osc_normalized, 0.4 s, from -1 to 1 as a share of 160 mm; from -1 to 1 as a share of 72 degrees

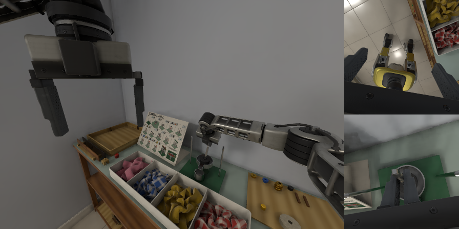R 612 -393 1037, 39 -39 -84, -80 -60 -9, 8. L 340 31 1315, 0 0 -100, 0 -100 0, 110. Base. Camera 129 -28 1389, 91 -28 -30, -29 -96 0

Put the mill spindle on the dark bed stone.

[0.010, 0.082, -0.012, -0.091, 0.016, 0.002, 1.00, 0.000, 0.000, 0.000, 0.000, 0.000, 0.000, -1.00, 0.000, 0.000, 0.000]
